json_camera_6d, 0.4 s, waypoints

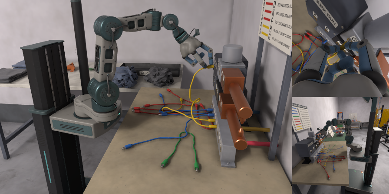R 275 -146 1177, 65 72 26, -5 38 -92, 0, tips 0 -15 160, 31 0 158, 0 1 150, 23 0 98. Base. Camera 601, -2 -93 -38
{"arm": {"position": [0.275, -0.146, 1.177], "rotation": [0.761, -0.585, -0.280, -0.049, 0.379, -0.924], "gripper": 0.000, "thumb": [0.000, -0.015, 0.160], "index": [0.031, 0.000, 0.158], "middle": [0.000, 0.001, 0.150], "ring": [0.023, 0.000, 0.098]}, "base": [0.000, 0.000, 0.000]}

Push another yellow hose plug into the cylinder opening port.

{"arm": {"position": [0.278, -0.135, 1.178], "rotation": [0.761, -0.585, -0.281, -0.049, 0.380, -0.924], "gripper": 0.000, "thumb": [0.000, -0.009, 0.157], "index": [0.030, 0.000, 0.158], "middle": [0.000, -0.008, 0.143], "ring": [0.023, 0.000, 0.099]}, "base": [0.000, 0.000, 0.000]}
